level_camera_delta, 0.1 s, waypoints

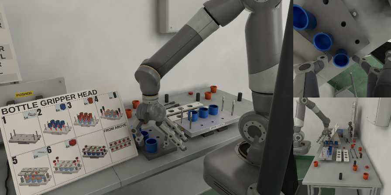R 4 469 735, 0 100 0, 96 0 -28, 63, tips 0 -44 176, 30 124 157, 0 42 178, -30 125 157. Base. Camera 524, -1 36 93, 100 4 0

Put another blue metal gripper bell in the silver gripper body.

R501501500500500500501t500499500i500500501m500501500r500500500 B500500500
